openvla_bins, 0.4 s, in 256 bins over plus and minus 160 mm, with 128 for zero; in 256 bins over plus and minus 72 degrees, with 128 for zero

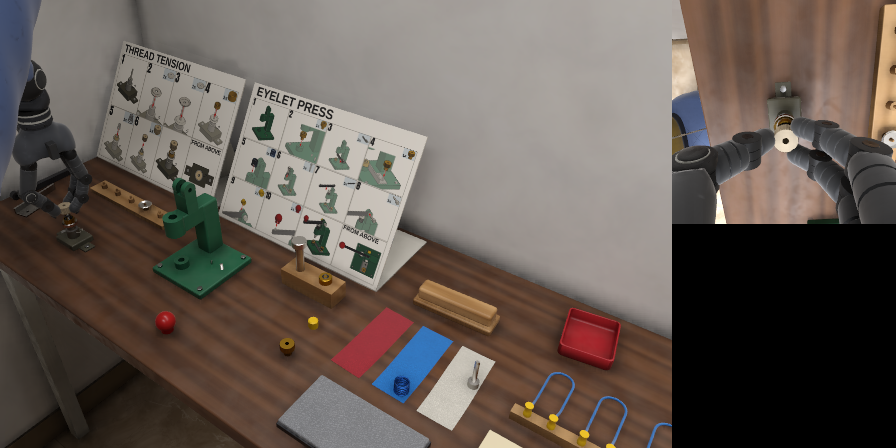R -550 -41 1200, 1 81 58, 69 -43 58, 12, tips 0 -20 176, 15 16 178, -15 14 178. Base. Camera 763, 0 -81 -58

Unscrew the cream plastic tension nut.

128 128 128 128 128 128 34 128 117 131 128 141 132 128 139 131 128 128 128
